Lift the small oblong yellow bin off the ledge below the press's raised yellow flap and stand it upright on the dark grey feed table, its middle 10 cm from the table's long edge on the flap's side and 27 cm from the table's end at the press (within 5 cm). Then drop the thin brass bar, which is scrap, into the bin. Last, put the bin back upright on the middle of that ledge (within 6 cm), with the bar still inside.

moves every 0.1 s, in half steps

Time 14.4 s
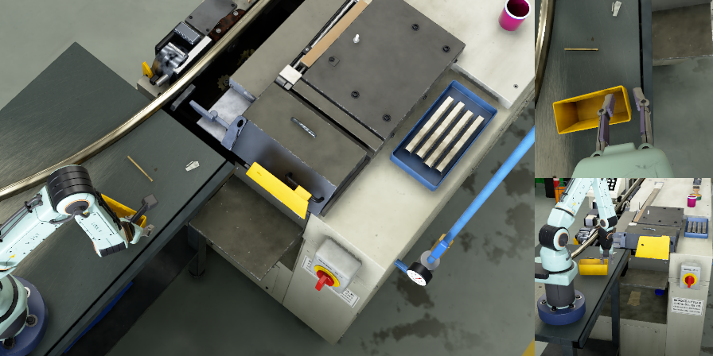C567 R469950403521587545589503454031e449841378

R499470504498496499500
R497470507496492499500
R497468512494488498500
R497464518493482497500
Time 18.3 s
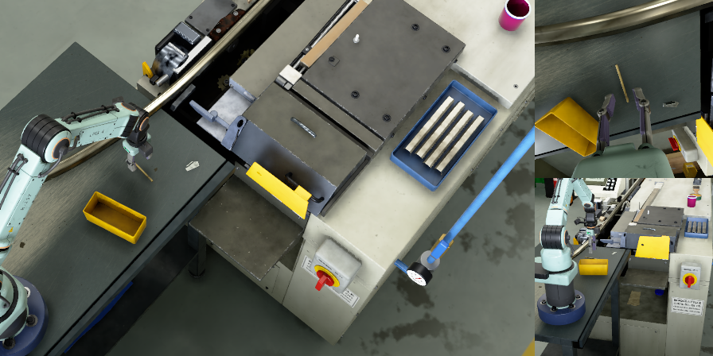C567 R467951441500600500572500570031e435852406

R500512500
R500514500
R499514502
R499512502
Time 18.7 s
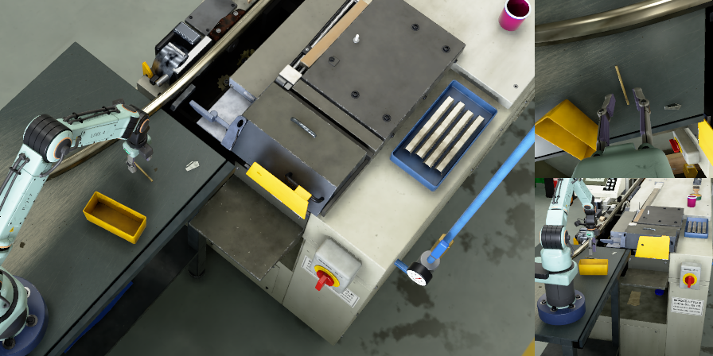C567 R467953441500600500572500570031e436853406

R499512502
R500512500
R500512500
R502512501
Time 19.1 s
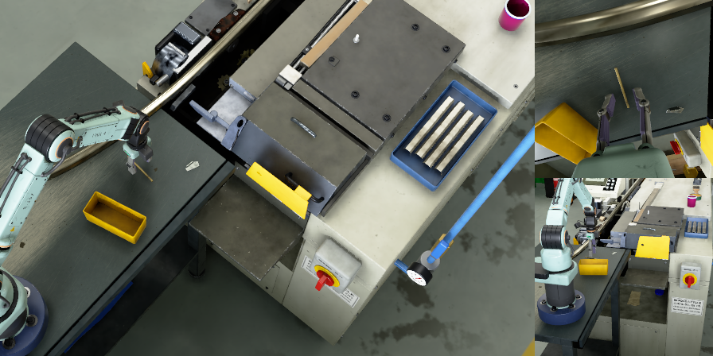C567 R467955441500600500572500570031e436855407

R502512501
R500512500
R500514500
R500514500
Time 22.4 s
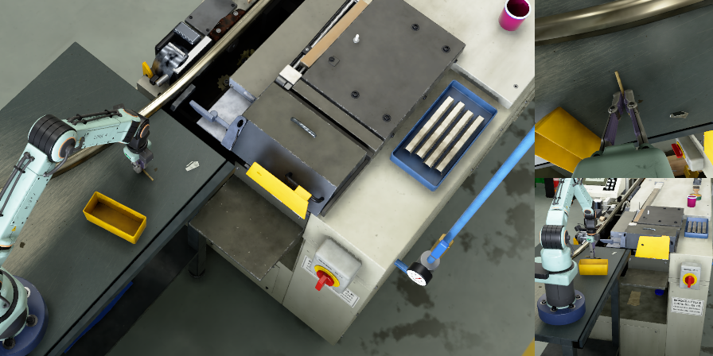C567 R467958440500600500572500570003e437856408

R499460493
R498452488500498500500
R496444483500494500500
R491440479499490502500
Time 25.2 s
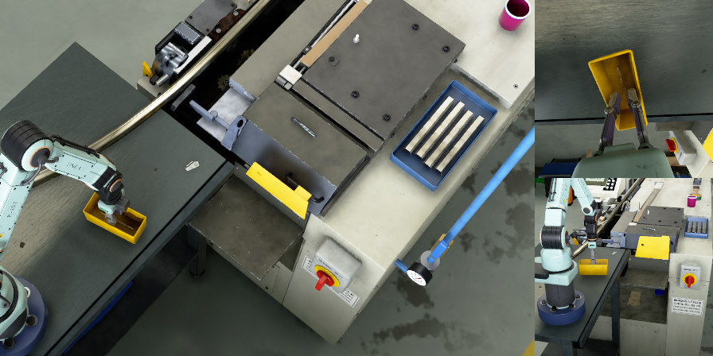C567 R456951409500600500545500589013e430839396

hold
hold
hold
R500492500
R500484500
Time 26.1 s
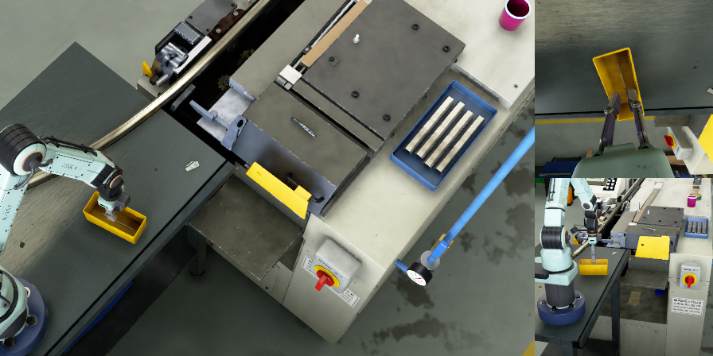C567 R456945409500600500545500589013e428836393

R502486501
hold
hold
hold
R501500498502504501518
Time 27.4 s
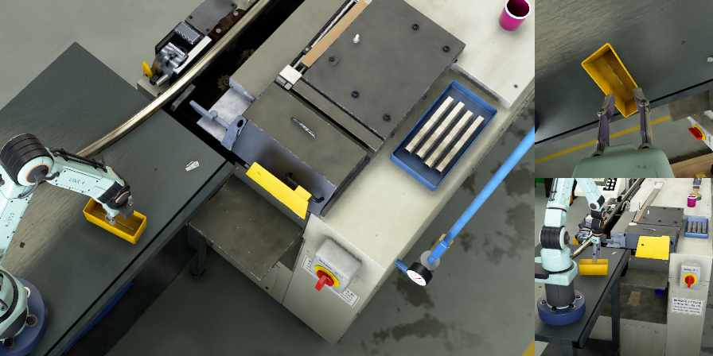C567 R459944407497599513574493567031e432834388

R511500494516540504500
R511500494516540504500
R512500492513540505500
R512500492513540505500
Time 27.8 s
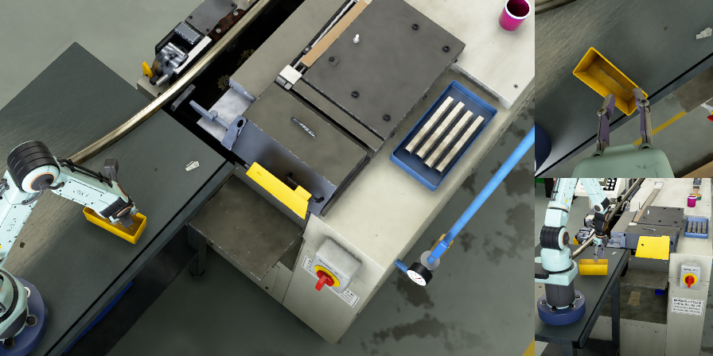C567 R461944405499597523589490545031e435834385

R511500494515540506500
R511502494515540506500
R510502496515540506500
R512500496513540505500
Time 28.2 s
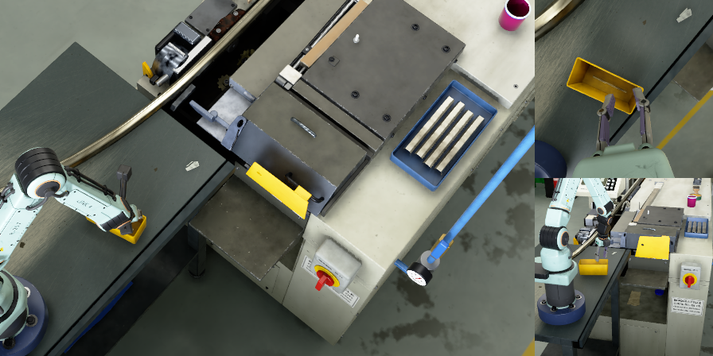C567 R463944404503595532598491519031e438834382

R511500494514540503500
R510500496516540504500
R510500496515540506500
R510500496515540506500
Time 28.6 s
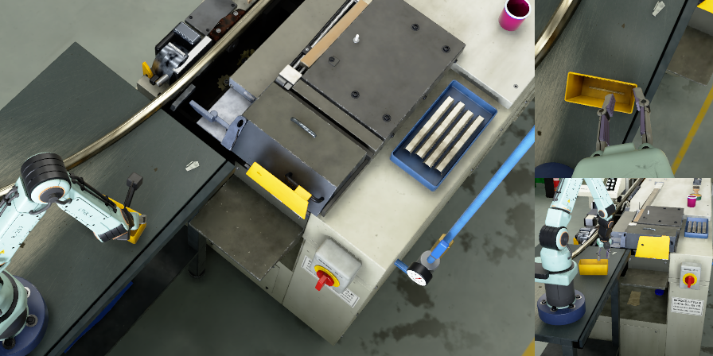C567 R465944404509592539600494493031e440835380

R511500494513540505500
R511502494513540505500
R510502496513538505500
R509506495513534505500
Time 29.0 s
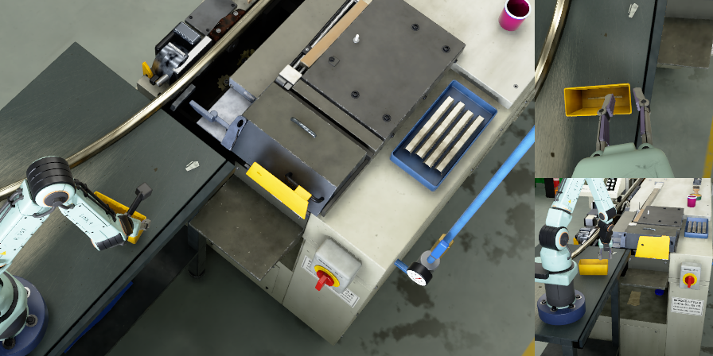C567 R468944403516589544594499467031e442835379

R507512494509528504500
R506518496507522503500
R504522500506514502500
R504524501504508500500
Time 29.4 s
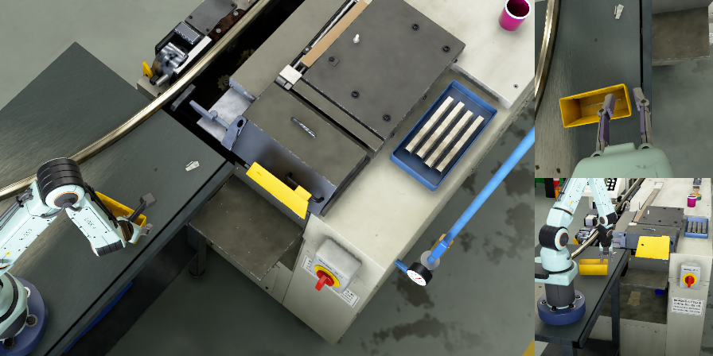C567 R468948402520587545589502455031e445838380

R504526501
R502526501
R501526503
R501524503
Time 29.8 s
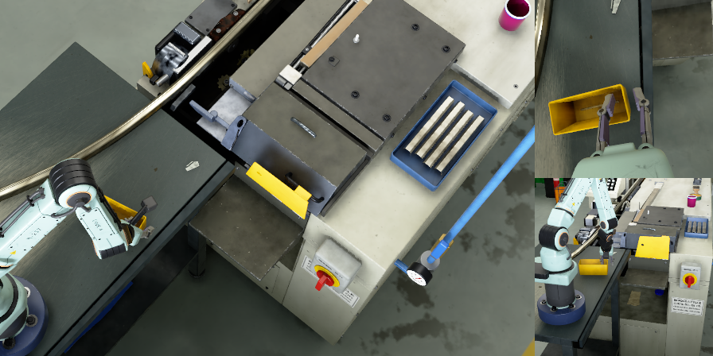C567 R469952402521586546589502455031e449843382

R500522500
R500516500
R500510500
hold
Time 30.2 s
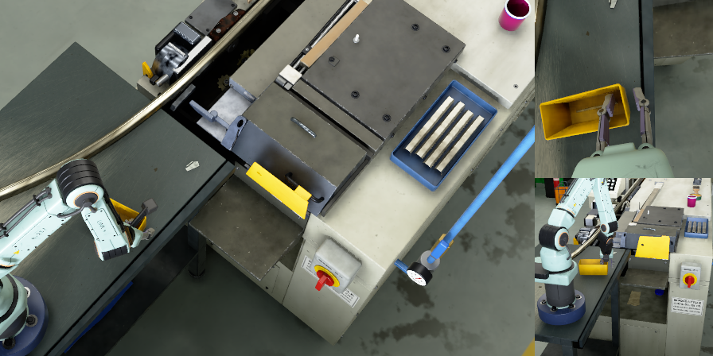C567 R469955402521586546589502455031e452846383

R500502500
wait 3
R500500500499500502469
hold
hold
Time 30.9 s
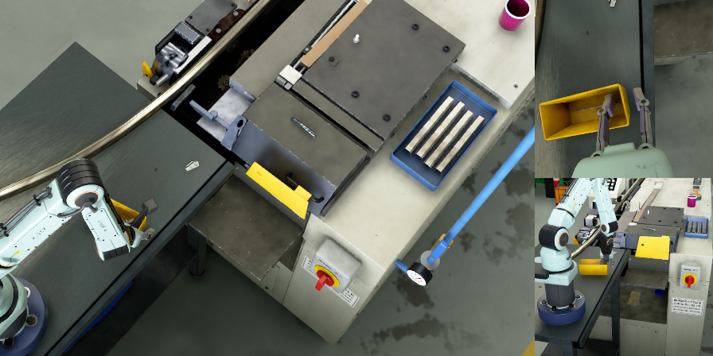C567 R469955402521587546589503455029e452846383

hold
hold
hold
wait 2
R502494501
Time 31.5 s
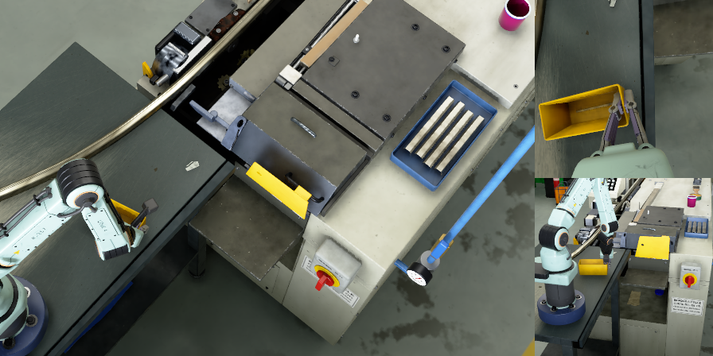C567 R469955402521587545589503455002e452846383

R504488500
R507478499
R512472496
R521466496500502500500
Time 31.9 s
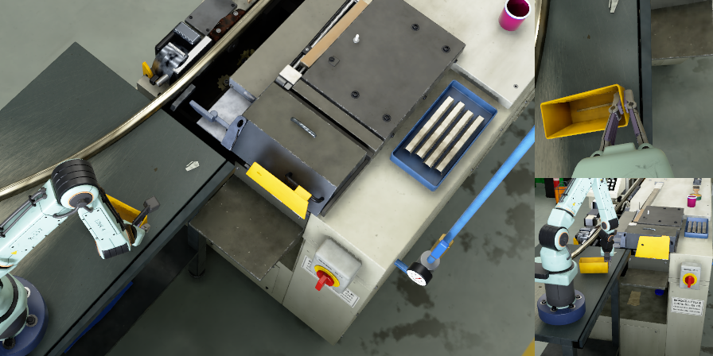C567 R470952402521587545589502455002e450843382

R530462495
R541460495500504500500
R552460493500504500500
R566464492500508500500
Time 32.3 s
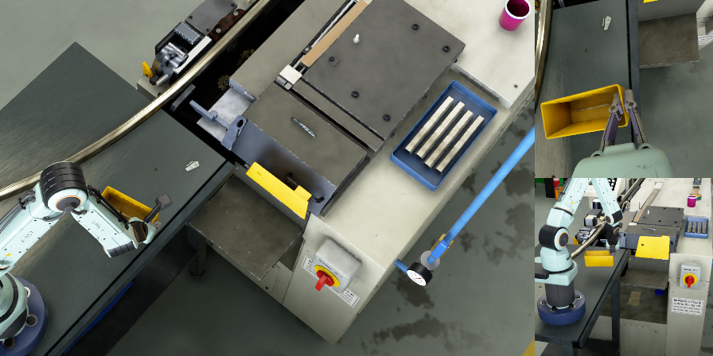C567 R477945401522587545588502453002e446838378

R577470492500508500500
R585480493500510500500
R588488496500510500500
R590494497500512500500
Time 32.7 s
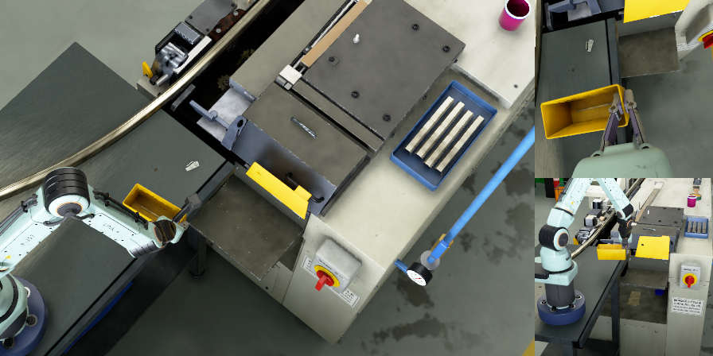C567 R493941400524587543585502448002e448839376

R591498498501512498500
R591502498501512498500
R591506500502512501500
R590512502502510501500
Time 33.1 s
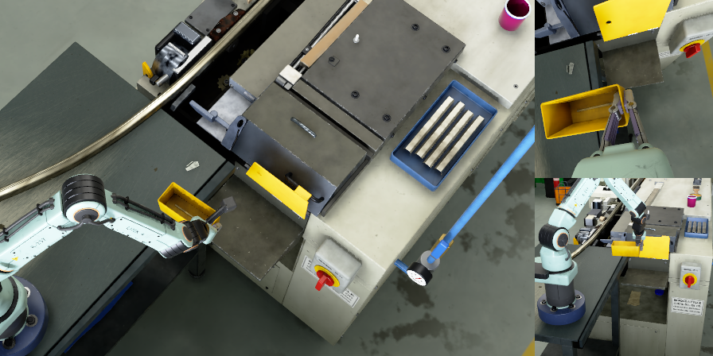C567 R510941400527587542581503441002e455846376

R590516502500508500500
R586524507501508498500
R580532511
R573542517500504500500
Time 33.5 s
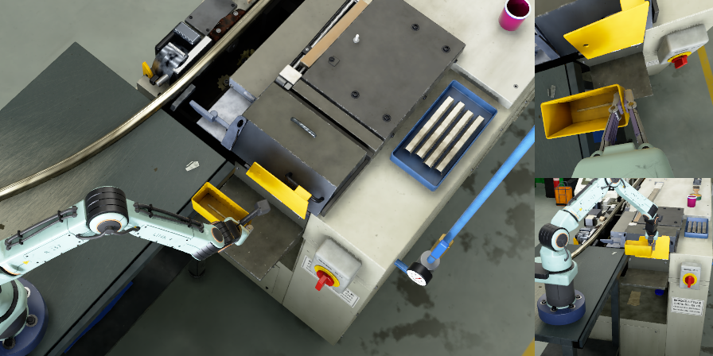C567 R526945401529587541578503437002e463856375

R568550519
R559562519
R547574521
R530582521
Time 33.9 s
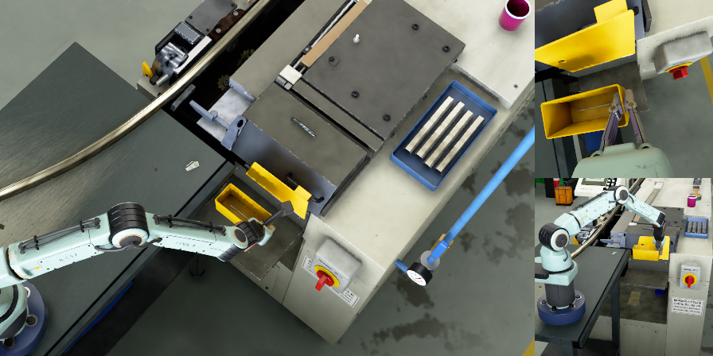C567 R537956404529587540577503437002e470873374

R515584521
R505580519
R502572516
R499564513
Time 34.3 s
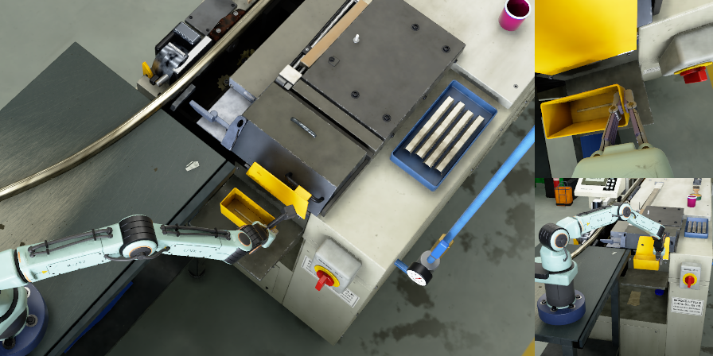C567 R539971408530587540578503437002e473888374

R501556509
R500548506
R499540504
R499530504
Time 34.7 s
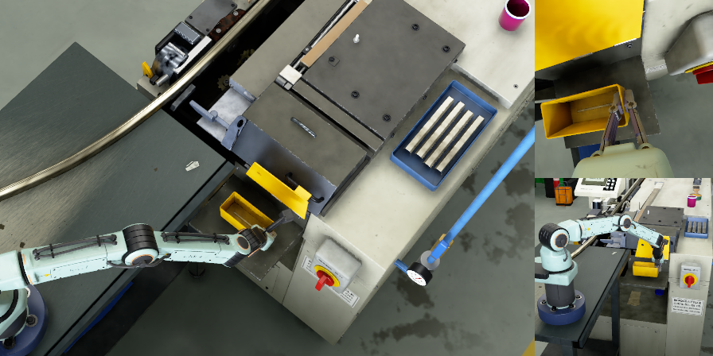C567 R539981410530587540577503437002e473898374

R501520503
hold
hold
R500500500
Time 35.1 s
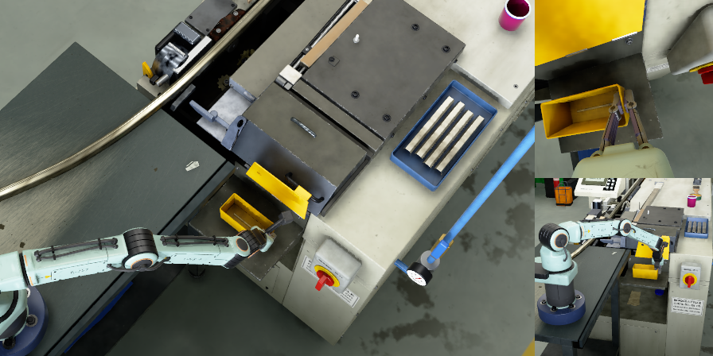C567 R540983410530587540577503437002e472902374

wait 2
R500502500
R498506499
R498508499
R500510500
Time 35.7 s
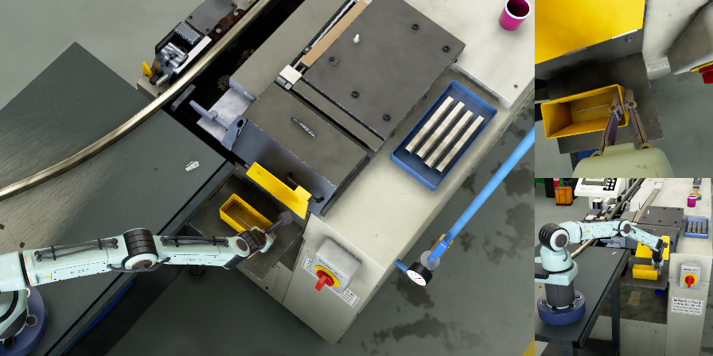C567 R539984410530587540578503437002e472903373

R502508501
R502508501
R499506502
R497506501
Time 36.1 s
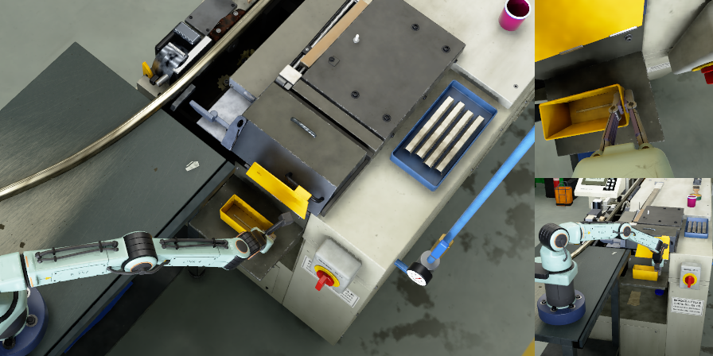C567 R540985410530587540577503437002e472905373

R500500500
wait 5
R497500501500500500535
hold
hold
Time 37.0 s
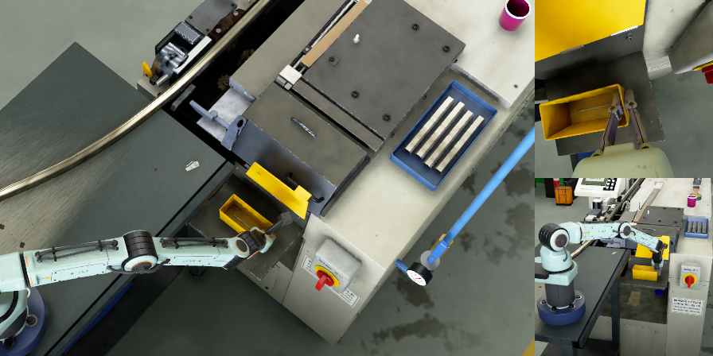C567 R539985410530587540577503437009e472904373

hold
hold
hold
hold
hold
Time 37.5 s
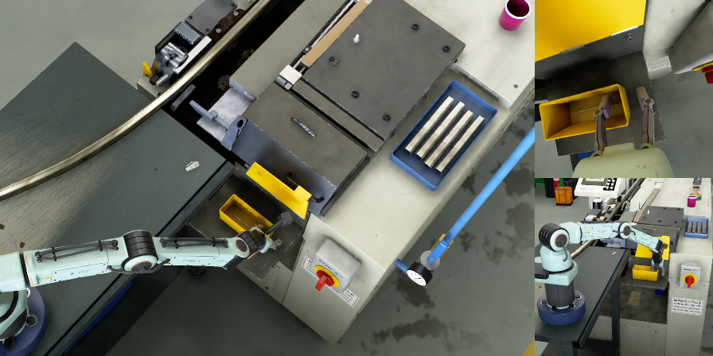C567 R539985410530587540577503437041e472904373

R500492500500500500540
R498482499500500500540
R497464497500500500540
R496452494500500500540
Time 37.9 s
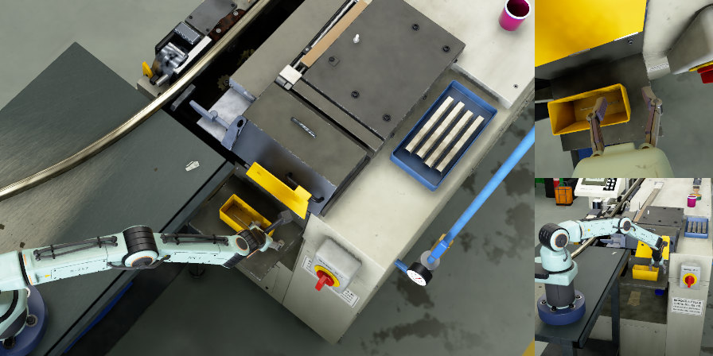C567 R539981410530587540577503437066e472900374

R494436493500500500535
R492426493
R489416489497500501500
R486410486494500504500
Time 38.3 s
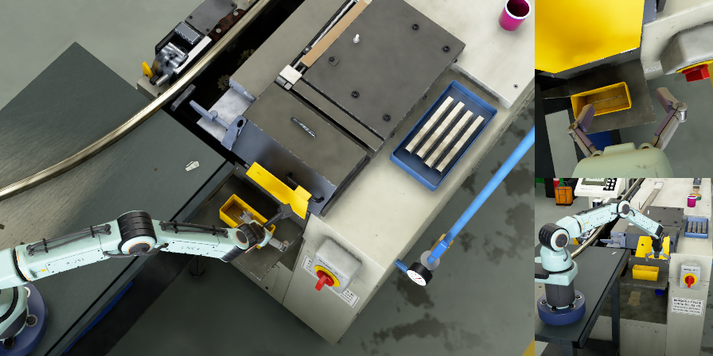C567 R537967408530587539577502437092e472884375

R476410486491498507500
R465414484488498508500
R452422485487500510500
R442428488485500509500
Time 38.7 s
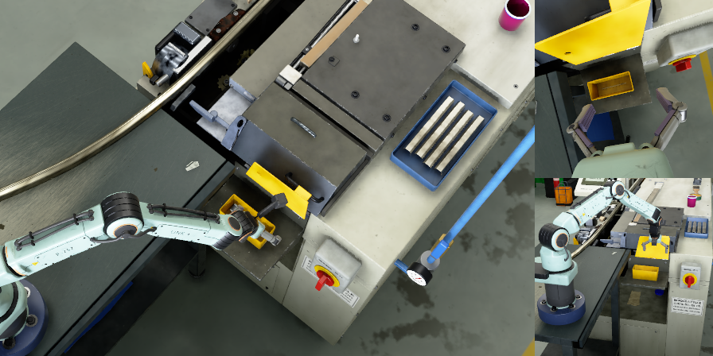C567 R530951405525591533577502437092e467867377

R437432492485500511500
R433436495485498511500
R431442496485500509500
R432448498488500508500
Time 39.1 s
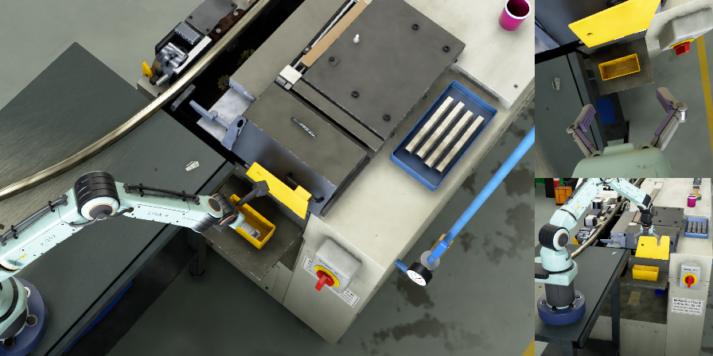C567 R518939404520595525578500437092e458852380

R440456499491500507500
R451466500493500506500
R463476500494500504500
R474482500
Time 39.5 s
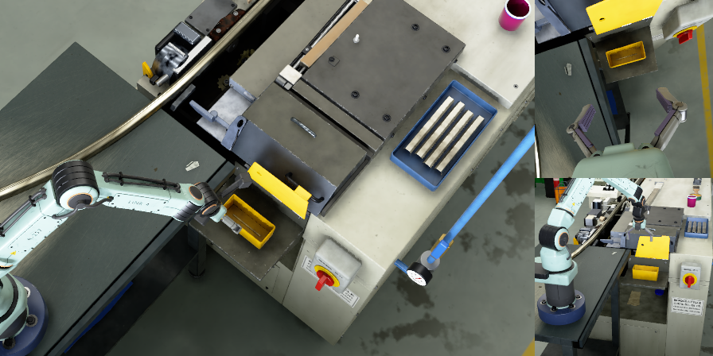C567 R509933404517596520577500437092e450844381

hold
hold
R500500500
hold
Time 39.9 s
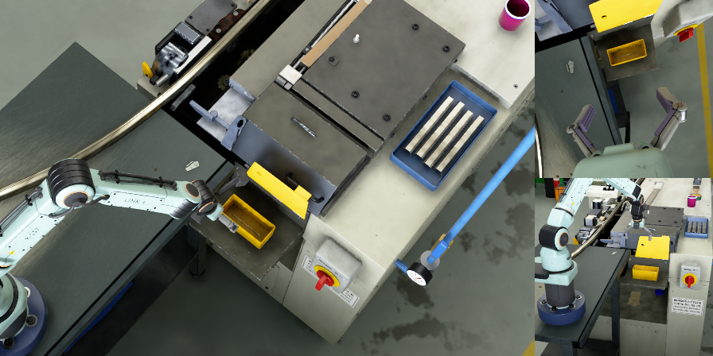C567 R508932404517597520577500437092e449842381

hold
hold
hold
hold
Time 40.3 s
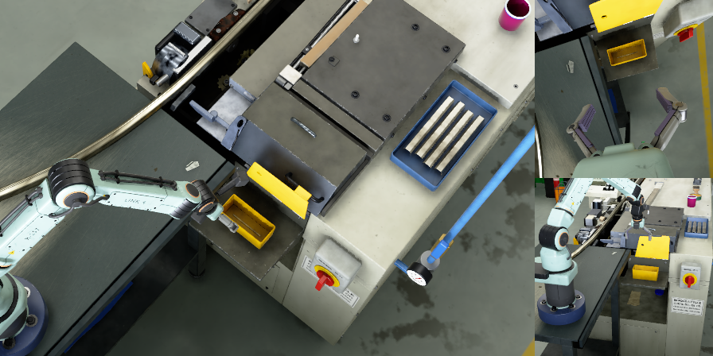C567 R508932404517597520577500437092e449842381

hold
hold
hold
hold
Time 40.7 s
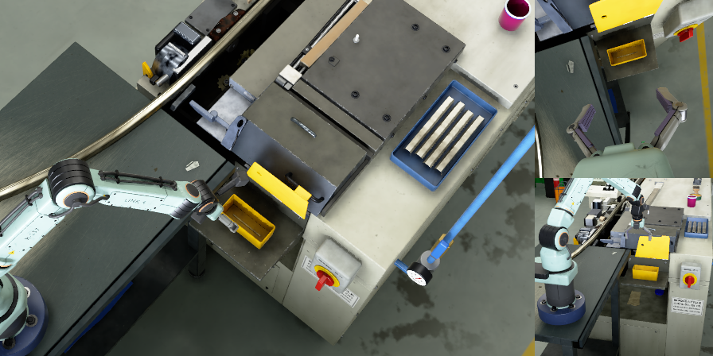C567 R508932404517597520577500437092e449842381

done
